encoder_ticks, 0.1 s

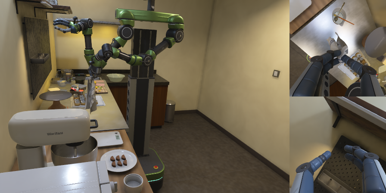R joints 90 34 142 48 -106 56, 199 -728 1590, 27 -96 6, -79 -19 58, 33, tips 0 -26 145, 12 25 147, -12 25 147. L joints -70 52 58 41 -80 120, 243 -491 1240, -6 -19 -98, -67 -72 18, 0, tips 0 17 143, 12 0 145, -12 0 146. Torso joints 830. Camera 1767 -591 1606, -90 30 -31, 30 95 7
3069,2430,3669,2595,837,2685,33,0,-26,145,12,25,147,-12,25,147,1249,2635,2707,2520,1142,3408,0,0,17,143,12,0,145,-12,0,146,830

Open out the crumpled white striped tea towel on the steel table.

3069,2430,3669,2595,836,2685,34,0,-26,145,12,25,146,-12,25,146,1230,2647,2700,2479,1262,3533,0,0,4,138,12,12,139,-12,13,140,830
